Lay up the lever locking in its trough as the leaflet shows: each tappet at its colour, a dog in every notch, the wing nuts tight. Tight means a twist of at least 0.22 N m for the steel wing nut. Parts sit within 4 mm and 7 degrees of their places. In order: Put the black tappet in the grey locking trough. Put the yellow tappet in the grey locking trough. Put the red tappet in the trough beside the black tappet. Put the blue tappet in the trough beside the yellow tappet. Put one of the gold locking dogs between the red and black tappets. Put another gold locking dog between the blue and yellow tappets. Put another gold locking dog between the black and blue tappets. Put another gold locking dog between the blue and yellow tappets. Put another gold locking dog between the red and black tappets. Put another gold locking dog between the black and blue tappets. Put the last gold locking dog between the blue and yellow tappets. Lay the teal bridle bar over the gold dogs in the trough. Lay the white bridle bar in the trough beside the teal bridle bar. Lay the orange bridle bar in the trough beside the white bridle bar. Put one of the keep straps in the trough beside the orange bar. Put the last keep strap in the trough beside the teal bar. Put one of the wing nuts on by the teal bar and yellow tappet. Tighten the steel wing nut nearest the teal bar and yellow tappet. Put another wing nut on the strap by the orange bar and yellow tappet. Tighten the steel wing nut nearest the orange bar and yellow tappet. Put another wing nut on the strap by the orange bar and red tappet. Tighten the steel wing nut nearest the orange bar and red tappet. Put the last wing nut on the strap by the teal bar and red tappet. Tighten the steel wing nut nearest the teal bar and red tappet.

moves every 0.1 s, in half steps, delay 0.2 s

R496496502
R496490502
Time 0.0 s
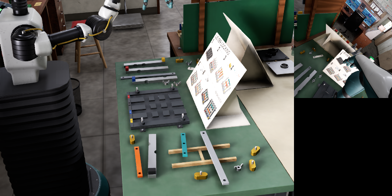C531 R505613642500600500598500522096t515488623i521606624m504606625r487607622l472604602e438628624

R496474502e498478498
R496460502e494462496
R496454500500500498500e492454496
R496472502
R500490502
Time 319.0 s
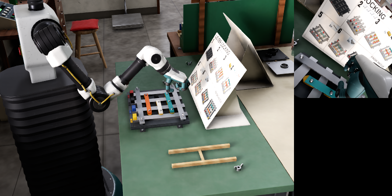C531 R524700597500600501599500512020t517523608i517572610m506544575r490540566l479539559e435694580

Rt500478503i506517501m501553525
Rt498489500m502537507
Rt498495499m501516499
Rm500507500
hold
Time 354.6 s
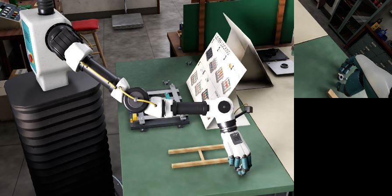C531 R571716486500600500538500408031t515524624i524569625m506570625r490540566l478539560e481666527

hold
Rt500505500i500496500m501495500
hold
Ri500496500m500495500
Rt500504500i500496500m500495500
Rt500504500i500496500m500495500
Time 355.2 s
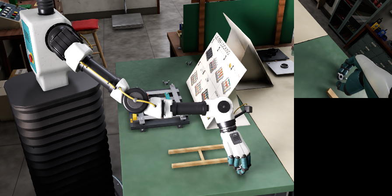C531 R571716486500600500538500408022t515528624i524565625m507565625r490540566l478539560e481666526

Ri500496500m500495500
Rt500504500i500495500m500495500
Rt500504500i500495500m500495500
Rt500499500i499495500m500494500
Rt500505498i499498499m500498498
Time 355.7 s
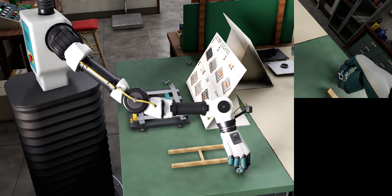C531 R571716486500600500538500408012t515532625i524560626m506559626r490540566l478539560e481666526

Rt501513496i498496498m499496497r500500497l501501498
Rt502522493i498494497m499494496
Rt502520493i498491497r500500497l501501497
Ri498489496m500492496r500500497l501500497
R496492501t502517494i498487496r500500497
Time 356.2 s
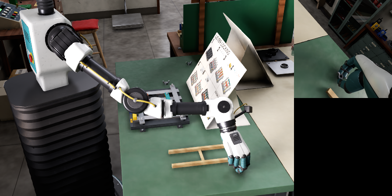C531 R571716486500600500538500408008t515536624i523561626m506556624r490540563l479540558e481666526

R496486501i498487495r500500497l500500498
R498480506500488500500m500493497r500500497l500500498
R499476516500468500500
R499476527500450500500i498488496r500501497l500501498
R499472534501440498500
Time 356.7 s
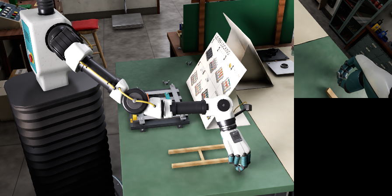C531 R571713487500600500546500411008t515535624i524560625m506556624r490540559l479540554e479667523

R500472536501436498500
R500470536500434500500m499493497r499501499l500501498
R500472536500434500500
R502472537502434501500
R500472536502436501500r500501499
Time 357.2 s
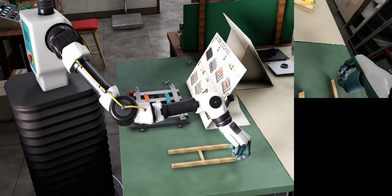C531 R571708495500600499581500442008t515535624i524560626m506556625r490541557l478541552e470667512

R502470537503434499500
R500470536501434498500
R503472535501434498500
R501472534502436501500
R503472535502436501500
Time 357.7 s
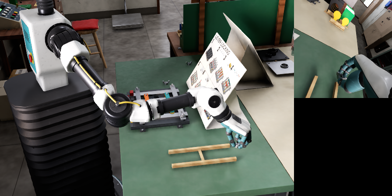C531 R572702504500600499600500498007t515535624i524560626m506556625r490542556l478542551e467659501

R500474530502448501500
R499484516501470498500
hold
hold
hold
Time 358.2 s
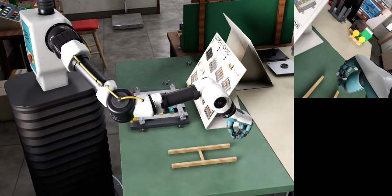C531 R573698509500600500595500532007t515535624i524560626m506556625r490542556l478542551e470655502

Ri498487495m500495498r500501500
hold
B499502497
B496510490
B492522478
B488534467
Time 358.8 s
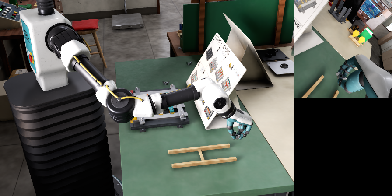C531 R573699509500600500595500532007t515535624i525559625m506556625r490543556l478542551e469655501

B485543457
B483551449
B482557444
B481560441
B481559441
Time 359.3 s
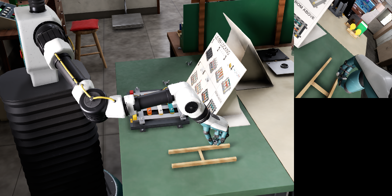C531 R547698500500600500598500520007t515535624i525559625m506556625r490543556l478542551e443655505

B482555444
B483549450
R502502498 B485542457
B489533467
B493521479
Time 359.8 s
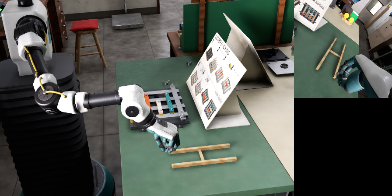C531 R501698493501600500600499498007t515535624i525559625m506556625r490543556l478542551e399655521

hold
R504502498500500502500
hold
hold
hold
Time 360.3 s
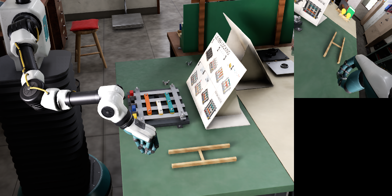C531 R490698492500600500600500493007t515535624i525559625m506556625r490543556l478542551e392656525

hold
hold
Rt504517494i496487495
hold
hold
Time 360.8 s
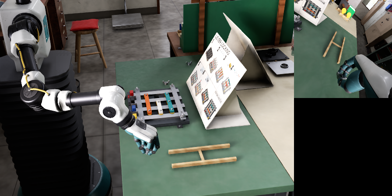C531 R490698492500600500600500493007t515535624i525559625m506556625r490543556l478542551e392656525

hold
R496496524500486500500
R493496549500470500500
R489498573500452500500
R488498587500444500500
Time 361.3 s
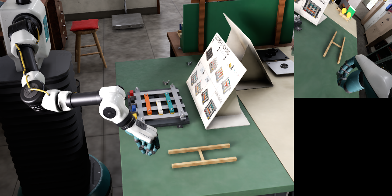C531 R490699493500600500600500495008t516535624i523560625m506555625r490543556l478542551e392655525

R486500597500438500500
R488498599500436500500t502517494i498485494m500498499
R488500599502436500500
R490500599502436500500
R490500597502436500500
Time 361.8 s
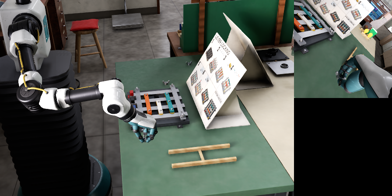C531 R488699515500600499589501545006t514535624i523560625m506554624r490543556l478542551e390656524

R490498597500436500500
R488498597500436500500
R488500599500438500500t505515495i498487495m500499500
R488500599502436500500t505517494i498486494m500498499
R488500593502440502500
